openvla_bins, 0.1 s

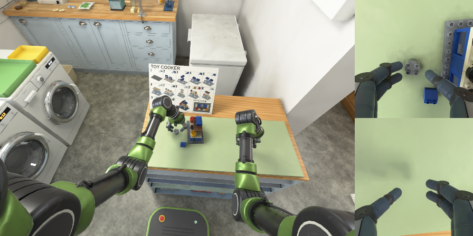R 372 136 885, 0 56 83, -99 -11 8, 42, tips 0 -30 145, 12 29 146, -12 29 146. L -4 67 956, 0 56 83, 99 12 -8, 40, tips 0 29 146, 12 -28 147, -12 -28 147. Base. Camera 884, 0 -56 -83

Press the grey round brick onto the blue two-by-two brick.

128 128 128 128 128 128 85 128 128 128 128 128 128 128 128 128 128 128 128 128 128 128 80 128 128 128 128 128 128 128 128 128 128 128 128
